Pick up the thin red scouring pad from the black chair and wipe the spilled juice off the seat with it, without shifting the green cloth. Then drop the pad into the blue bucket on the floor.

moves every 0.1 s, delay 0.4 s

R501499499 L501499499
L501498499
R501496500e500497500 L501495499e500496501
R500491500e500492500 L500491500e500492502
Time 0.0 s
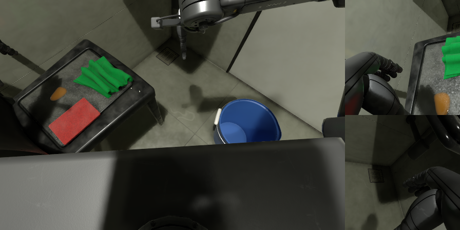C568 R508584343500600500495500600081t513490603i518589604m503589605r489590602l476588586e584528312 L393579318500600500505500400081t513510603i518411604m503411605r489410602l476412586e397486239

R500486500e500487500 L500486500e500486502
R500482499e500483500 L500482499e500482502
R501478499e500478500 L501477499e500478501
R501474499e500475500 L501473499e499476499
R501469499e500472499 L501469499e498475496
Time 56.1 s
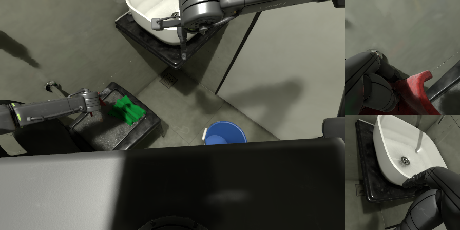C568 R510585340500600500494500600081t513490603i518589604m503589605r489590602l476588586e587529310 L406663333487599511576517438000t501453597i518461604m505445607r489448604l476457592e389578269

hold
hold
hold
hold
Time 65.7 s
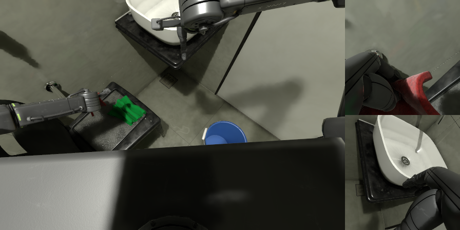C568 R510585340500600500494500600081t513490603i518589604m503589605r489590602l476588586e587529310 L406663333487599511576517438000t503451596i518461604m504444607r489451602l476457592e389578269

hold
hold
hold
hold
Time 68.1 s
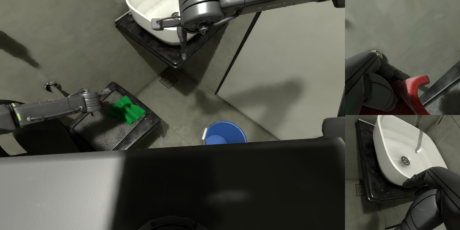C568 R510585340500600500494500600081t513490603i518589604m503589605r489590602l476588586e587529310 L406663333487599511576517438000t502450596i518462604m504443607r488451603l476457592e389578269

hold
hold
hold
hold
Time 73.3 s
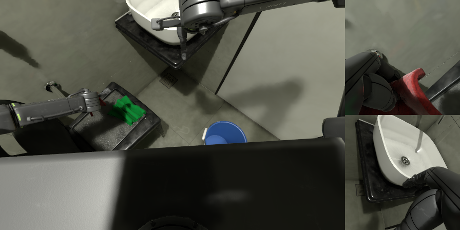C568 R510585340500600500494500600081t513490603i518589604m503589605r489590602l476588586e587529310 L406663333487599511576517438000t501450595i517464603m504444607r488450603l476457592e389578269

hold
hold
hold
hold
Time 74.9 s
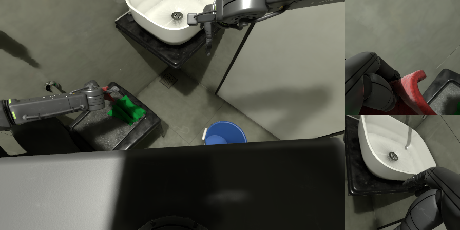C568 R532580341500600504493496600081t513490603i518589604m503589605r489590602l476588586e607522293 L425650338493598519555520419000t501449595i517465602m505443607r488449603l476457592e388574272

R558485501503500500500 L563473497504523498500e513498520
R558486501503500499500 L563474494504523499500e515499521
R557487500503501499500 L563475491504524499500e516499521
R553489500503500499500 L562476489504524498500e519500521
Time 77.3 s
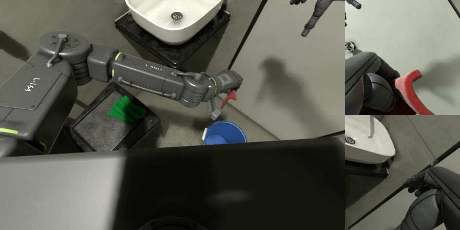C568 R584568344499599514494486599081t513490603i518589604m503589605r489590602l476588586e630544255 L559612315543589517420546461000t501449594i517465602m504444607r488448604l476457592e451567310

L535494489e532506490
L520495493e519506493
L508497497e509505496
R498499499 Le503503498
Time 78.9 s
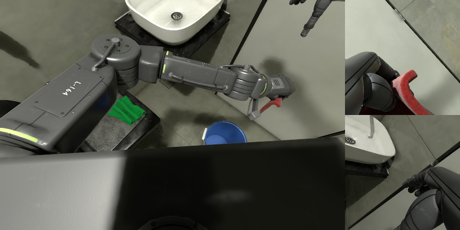C568 R583568344499599514494486599081t513490603i518589604m503589605r489590602l476588586e630544255 L586609307548588508414548486000t501449594i517465602m505444607r488448603l476457592e472568306

hold
hold
hold
hold
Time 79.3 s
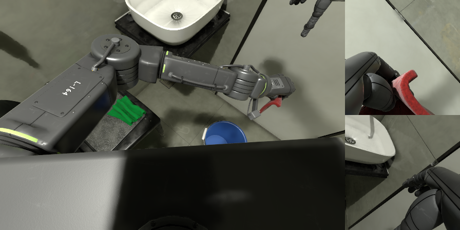C568 R584568344499599514494486599081t513490603i518589604m503589605r489590602l476588586e630544255 L586609307548588508414548486000t501449594i517465602m505444607r488448603l476457592e472568306

hold
hold
hold
hold
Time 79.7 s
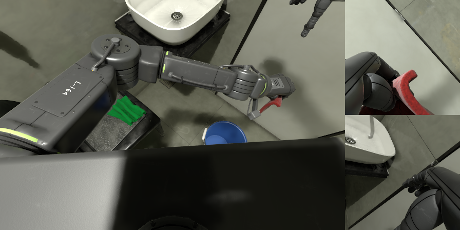C568 R584568344499599514494486599081t513490603i518589604m503589605r489590602l476588586e630544255 L586609307548588508414548486000t501449594i517465602m505444607r488448603l476457592e472568306

hold
hold
hold
hold
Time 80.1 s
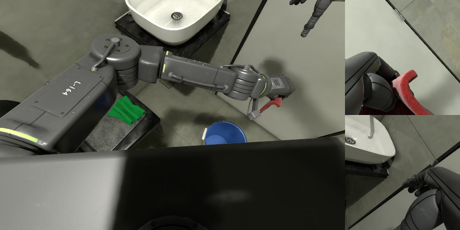C568 R584568344499599514494486599081t513490603i518589604m503589605r489590602l476588586e630544255 L586609307548588508414548486000t501449594i517465602m505444607r488448603l476457592e472568306

hold
hold
hold
hold
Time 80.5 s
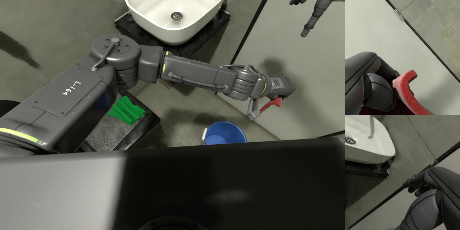C568 R584568344499599514494486599081t513490603i518589604m503589605r489590602l476588586e630544255 L586609307548588508414548486000t501449594i517465602m505444607r488449603l476457592e472568306

hold
hold
hold
hold
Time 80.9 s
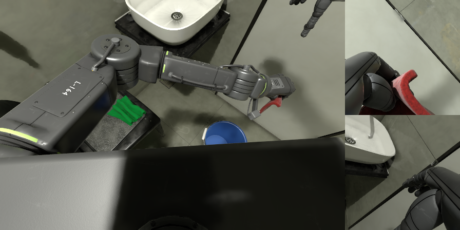C568 R584568344499599514494486599081t513490603i518589604m503589605r489590602l476588586e630544255 L586609307548588508414548486000t501449594i517465602m505444607r488449603l476457592e472568306

hold
hold
L499500499
R499501499 L499502499
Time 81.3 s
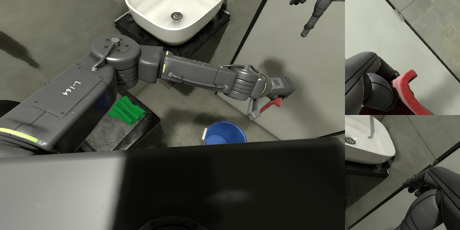C568 R584568344499599514494486599081t513490603i518589604m503589605r489590602l476588586e630544255 L586609307548588508414548486000t501449594i517465602m505444607r488449603l476457592e472568306

R499504499e500505501 L499505499e501506500
R499509499e500510501 L499509499e501509500
R499513499e500515501 L499513499e501513500
R499516499e500518501 L499516499e501517500
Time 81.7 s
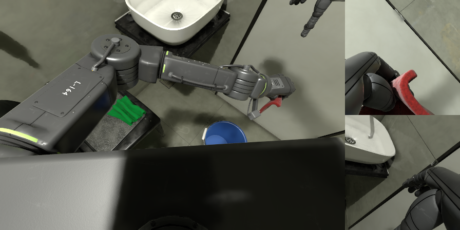C568 R584568344499599514494486599081t513490603i518589604m503589605r489590602l476588586e630544255 L586609307548588508414548486000t501449594i517465602m505444607r488449603l476457592e472568306

R499520499e500522501 L499520499e501521500
R499524499e500525501 L499524499e501525500
R499528499e500527500 L499528499e501527499
R499531499e500527499 L499531499e501530498
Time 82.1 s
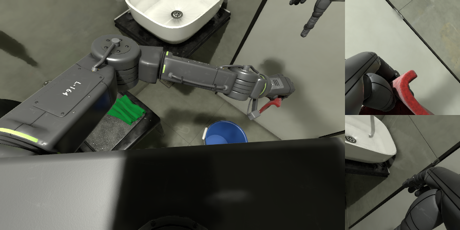C568 R584569344499599514494486599081t513490603i518589604m503589605r489590602l476588586e630546255 L586610307548588508414548486000t501449594i517465602m505444607r488449603l476457592e472571306

R499528499e500526500 L499529499e501528499
R499527499e500526500 L499527499e501527499
R499524499e500526500 L499525499e501525500
R499525498e500526500 L499524499e501525500
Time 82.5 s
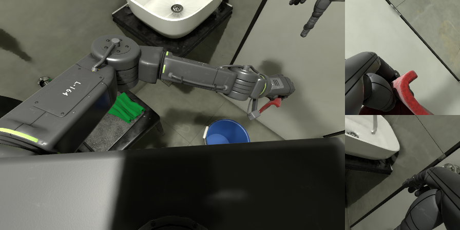C569 R583571343499599514494486599081t513490603i518589604m503589605r489590602l476588586e629548254 L586612305548588508414548486000t501449594i517465602m505444607r488449603l476457592e471573305

R499525498e500525500 L499525499e501525500
R499524499e500524501 L499524499e501524500
R499523499e500524501 L499523499e501524500
R499523499e500525501 L499524499e501524500
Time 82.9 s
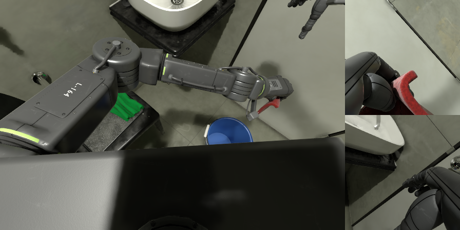C568 R581573344499599514494486599081t513490603i518589604m503589605r489590602l476588586e627548255 L583614307548588508414548486000t501449594i517465602m505444607r488449603l476457592e469574306

R499524499e500525501 L499524499e501525500
R499524499e500525501 L499524499e501524500
R499523499e500525501 L500523499e501524500
R499525499e500526501 L499525499e501525500
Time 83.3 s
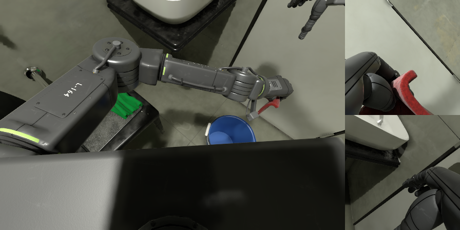C568 R584570345499599514493486599081t513490603i518589604m503589605r489590602l476588586e630545257 L586611308548588508414548485000t501449594i517465602m505444607r488449603l476457592e472571307

R499525499e500526501 L499525499e501526500
R499525499e500526501 L499525499e501526500
R499526499e500526500 L499526499e501526500
R499526499e500526500 L500526499e501526500
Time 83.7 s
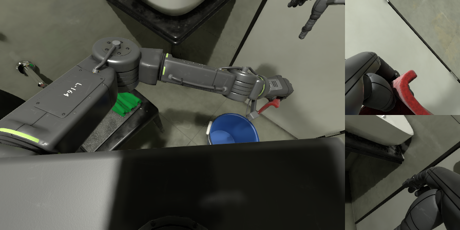C568 R581568345499599514493486599081t513490603i518589604m503589605r489590602l476588586e628544257 L584609308548588508414548485000t501449595i517465602m505444607r488449603l476457592e469569307

R499525499e500526500 L500525499e501526500
R500524499e500526501 L500524499e501525500
R500525499e500526500 L499526499e501526500
R499525499e500526500 L499526500e501526500
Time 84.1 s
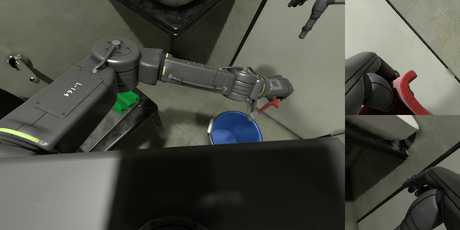C568 R581571346499599514493486599081t513490603i518589604m503589605r489590602l476588586e628546257 L584612308548588508414548486000t501449595i517465602m505444607r488449603l476457592e470572308

R499525499e500526501 L499525500e501525500
R499526499e500526501 L499525500e501526500
R499525499e500526501 L499524499e501525500
R499525499e500526501 L499526499e501526500
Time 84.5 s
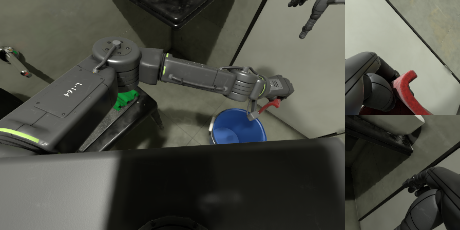C569 R580572344499599514492486599081t513490603i518589604m503589605r489590602l476588586e628547256 L583613307548588509414548484000t501449595i517465602m505444607r488449603l476457592e469573305

R499525499e500527501 L499526499e501526500
R500525499e500527501 L499526499e501527500
R500525499e500527500 L500525499e501526500
R500527499e500527500 L500526499e501527500
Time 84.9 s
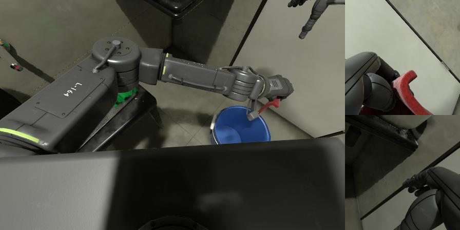C568 R584569342499599514494486599081t513490603i518589604m503589605r489590602l476588586e630545253 L587610305548588508414548486000t501449595i517465602m505444607r488449603l476457592e472570304

R499527499e500527501 L500527499t515484491e501527500
R499526499e500527501 L499527499e501527500
R499526499e500527501 L499527500e500527500
R499526499e500527501 L499526500e500527500
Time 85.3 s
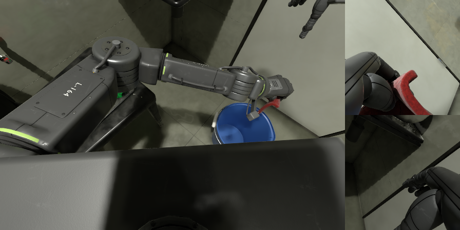C568 R580569347499599514495486599081t513490603i518589604m503589605r489590602l476588586e626545257 L583610309548588508414548487000t501450595i517465602m505444607r488449603l476457592e468570310

R499527499e500527501 L499526500e501527500
R499526499e500527501 L500526499e501527500
R500525499e500527501 L500525499e501525500
R500522500e500526501 L500522499e501523501
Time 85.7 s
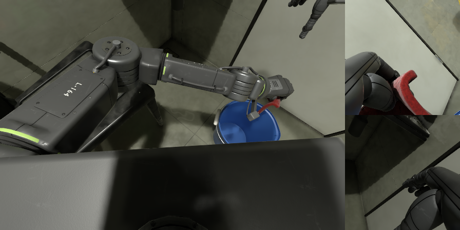C568 R582572344499599514494486599081t513490603i518589604m503589605r489590602l476588586e628548255 L585614307548588508414548486000t501450595i517465602m505444607r488449603l476457592e470574306

R500518500e500523502 L499518499e500520501
R499514500e500518502 L499514499e500516501
R499510499e500512501 L499510500t516483489e500511500
Re500507500 Le501506500
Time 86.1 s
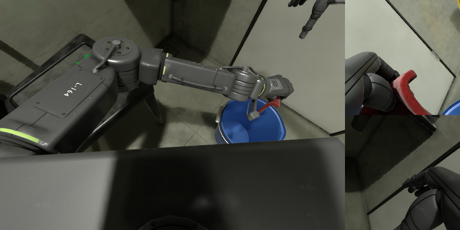C568 R581572346499599514493486599081t513490603i518589604m503589605r489590602l476588586e627548257 L583613309548588508414548485000t500450595i517466602m505444607r488449603l476457592e469573308

hold
Lt515483490
hold
hold
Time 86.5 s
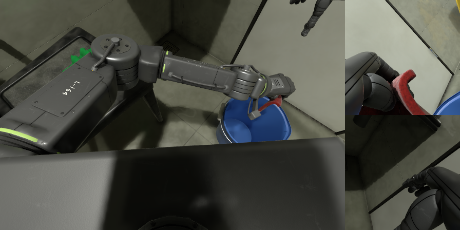C568 R581569345499599514493486599081t513490603i518589604m503589605r489590602l476588586e628545257 L584610308548588509414548485000t501450595i517466602m505444607r488449603l476456592e469570307

hold
hold
hold
R500500499 L500500499r502508497
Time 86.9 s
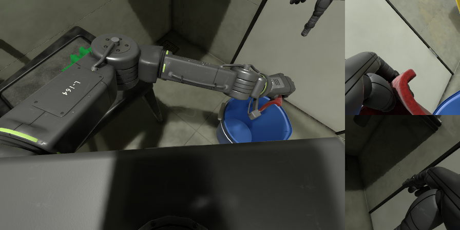C568 R585570347499599514494486599081t513490603i518589604m503589605r489590602l476588586e632546259 L588611310548588508414548486000t501450595i517466602m504444607r488449603l476456592e474571311

R499505499e500505501 L500505499e501505500
R499513499e500513501 L500513499e501513500
R499522500e500521501 L499522500e500522500
R500528500e500526500 L499528500e500528499
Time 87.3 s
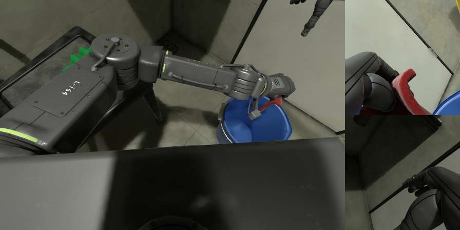C568 R585570347499599514494486599081t513490603i518589604m503589605r489590602l476588586e632546259 L588611310548588508414548486000t501451596i517466602m504444607r488449603l476456592e474571311

R500530499e500528500 L499531500e500530499
R500528499e500528500 L500529499e501529499
R499523499e500526501 L500523499r502509497e501525501
Re500519502 L500513499e500516501
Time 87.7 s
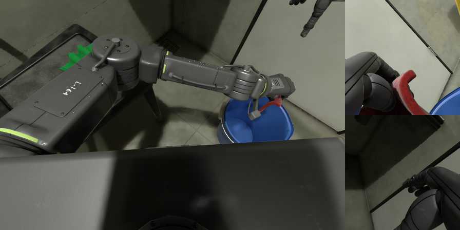C569 R583571344499599514495486599081t513490603i518589604m503589605r489590602l476588586e628548255 L585612307548588508414548487000t500451596i517466602m504444607r488449603l476456592e471573307

R499505499 L499505500
hold
Lr503510496
hold
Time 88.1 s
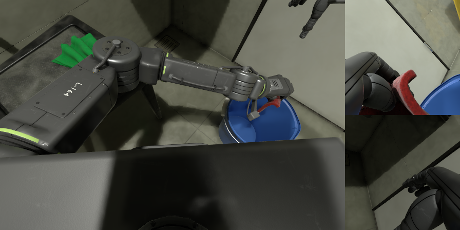C568 R583571346499599514493486599081t513490603i518589604m503589605r489590602l476588586e630547258 L586612308548588509414548485000t501451596i517466602m504444607r488450603l476456592e472572307

hold
Lr502509496
hold
hold
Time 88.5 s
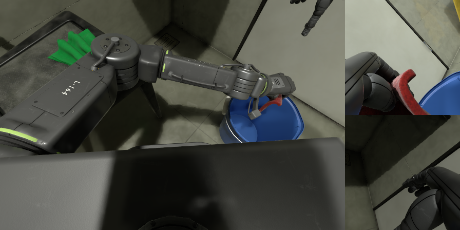C568 R581566344499599514494486599081t513490603i518589604m503589605r489590602l476588586e627542256 L584607307548588508414548486000t501451596i517466602m504444607r488450604l476456592e469567307

hold
hold
hold
hold
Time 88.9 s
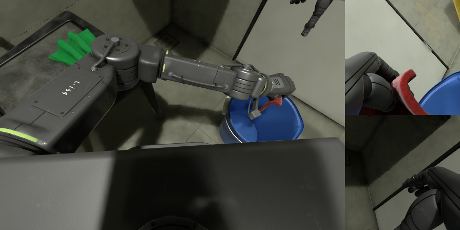C568 R581566344499599514494486599081t513490603i518589604m503589605r489590602l476588586e627542256 L584607307548588508414548486000t501451596i517466602m504444607r488450603l476456592e469567307

hold
hold
hold
Lr502508497
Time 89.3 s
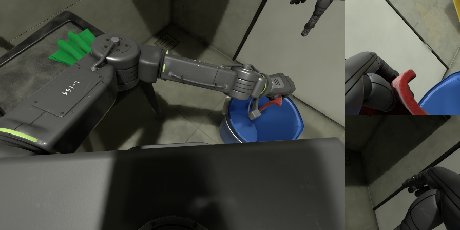C568 R581566344499599514494486599081t513490603i518589604m503589605r489590602l476588586e627542256 L584607307548588508414548486000t501451596i517466602m504444607r488450603l476456592e469567307

hold
hold
hold
hold
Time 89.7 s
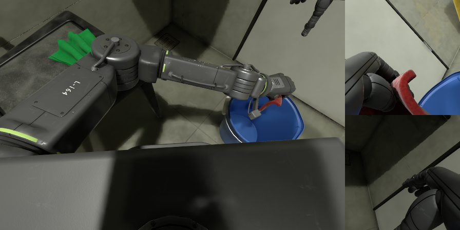C568 R581566344499599514494486599081t513490603i518589604m503589605r489590602l476588586e627542255 L584607307548588508414548486000t501451596i517466602m504444607r488450603l476456592e469567307

hold
hold
hold
hold
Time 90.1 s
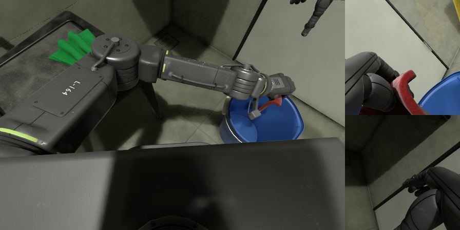C568 R581566344499599514494486599081t513490603i518589604m503589605r489590602l476588586e627542255 L584607307548588508414548486000t501452596i517466602m504444607r488450604l476456592e469567307

hold
hold
hold
hold
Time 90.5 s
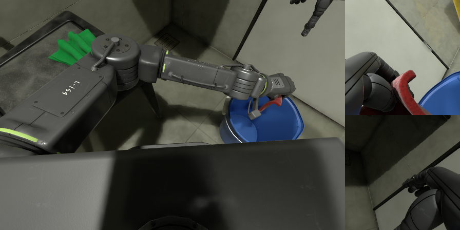C568 R581566344499599514494486599081t513490603i518589604m503589605r489590602l476588586e627542255 L584607307548588508414548486000t501452596i517466602m504444607r488450604l476456592e469567307

hold
hold
hold
hold
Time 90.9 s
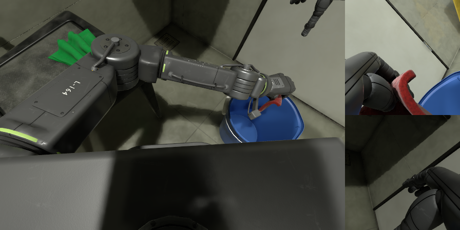C568 R581566344499599514494486599081t513490603i518589604m503589605r489590602l476588586e627542255 L584607307548588508414548486000t501452596i517466602m504444607r488450603l476456592e469567307

hold
hold
hold
hold
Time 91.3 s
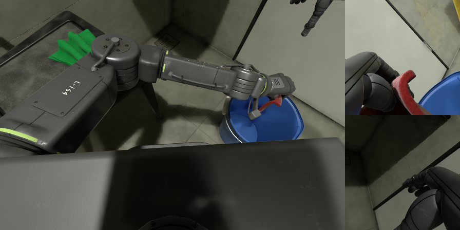C568 R581566344499599514494486599081t513490603i518589604m503589605r489590602l476588586e627542255 L584607307548588508414548486000t501452596i517466602m504444607r488450603l476456592e469567307

hold
hold
hold
hold
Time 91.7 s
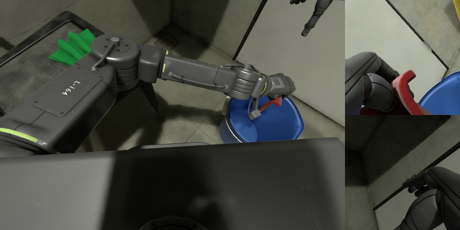C568 R581566344499599514494486599081t513490603i518589604m503589605r489590602l476588586e627542255 L584607307548588508414548486000t501452596i517466602m504444607r488450604l476456592e469567307

hold
hold
hold
hold
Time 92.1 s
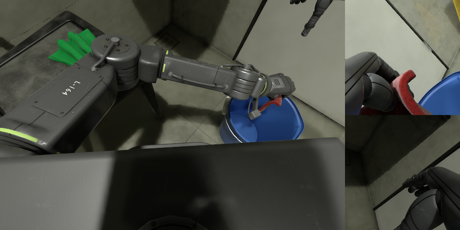C568 R581566344499599514494486599081t513490603i518589604m503589605r489590602l476588586e627542255 L584607307548588508414548486000t501452597i517466602m504444607r488450603l476456592e469567307

hold
hold
hold
hold
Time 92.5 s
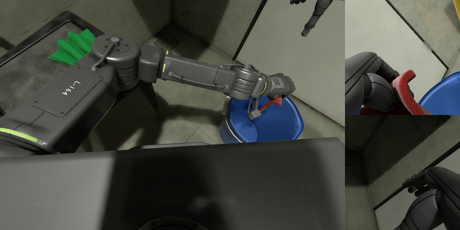C568 R581566344499599514494486599081t513490603i518589604m503589605r489590602l476588586e627542255 L584607307548588508414548486000t501452597i517466602m504444607r488450603l476456592e469567307

hold
hold
hold
hold
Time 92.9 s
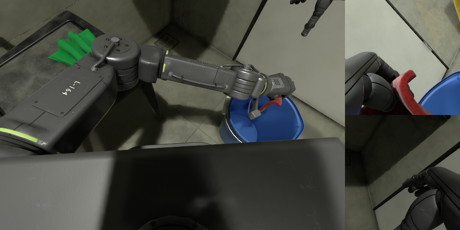C568 R581566344499599514494486599081t513490603i518589604m503589605r489590602l476588586e627542255 L584607307548588508414548486000t501452597i517466602m504444607r488450603l476456592e469567307

hold
hold
hold
hold
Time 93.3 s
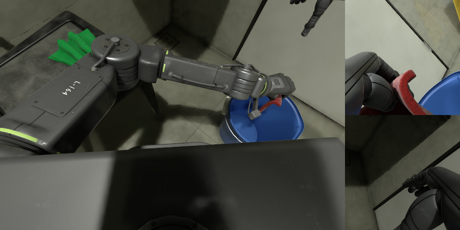C568 R581566344499599514494486599081t513490603i518589604m503589605r489590602l476588586e627542255 L584607307548588508414548486000t501452597i517466602m504444607r488450603l476456592e469567307

hold
hold
hold
hold
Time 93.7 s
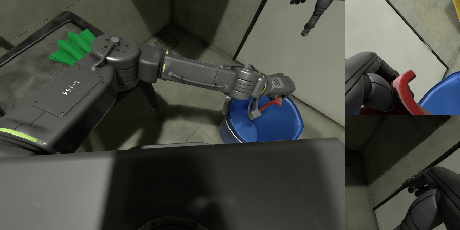C568 R581566344499599514494486599081t513490603i518589604m503589605r489590602l476588586e627542255 L584607307548588508414548486000t501452597i517466602m504444607r488450603l476456592e469567307

hold
hold
Lt515481488
hold
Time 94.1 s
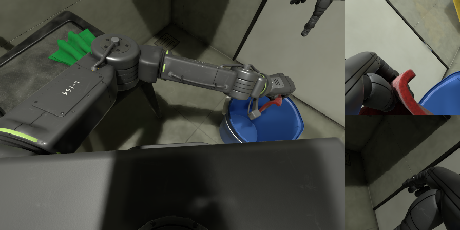C568 R581566344499599514494486599081t513490603i518589604m503589605r489590602l476588586e627542255 L584607307548588508414548486000t501452597i517466602m504444607r488450603l476456592e469567307

hold
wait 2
Lt515483490i499509494m500514493r502507497l500499500
Lt512502503i500491503m499501498r501493501l497487502
Lt508536510i502462506m499483500r500473502l497470500
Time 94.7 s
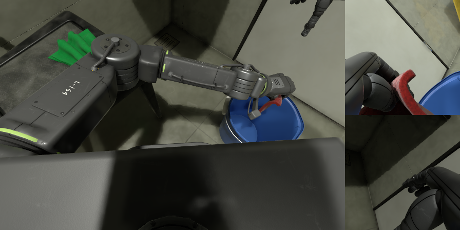C568 R581566344499599514494486599081t513490603i518589604m503589605r489590602l476588586e627542255 L584607307548588508414548486000t501452597i517466602m504444607r488450603l476456592e469567307

Lt510555507i501451502m499471499r500469500l501463495
Lt510553501i499458497m500473499r501475499l504471492
Lt506532496m500482498r501485497l503486494
Lt503511497i499493498r501491498l502494497
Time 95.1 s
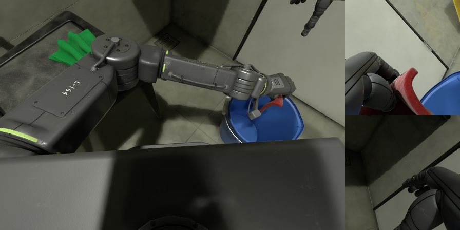C568 R581566344499599514494486599081t513490603i518589604m503589605r489590602l476588586e627542255 L584607307548588508414548486003t503461601i518451607m504440607r489440605l472442594e469567307

Lt500501500
L499497499r500497499
L497489498e496499501
L493479496e492498503
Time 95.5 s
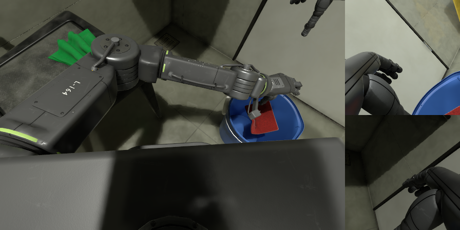C568 R581566344499599514494486599081t513490603i518589604m503589605r489590602l476588586e627542255 L584607307548588508414548486081t513512603i517410604m504411606r489413603l476415587e469567307

L490467494e488497504
L487460493e486497505
L486457493e487494505
L487460493
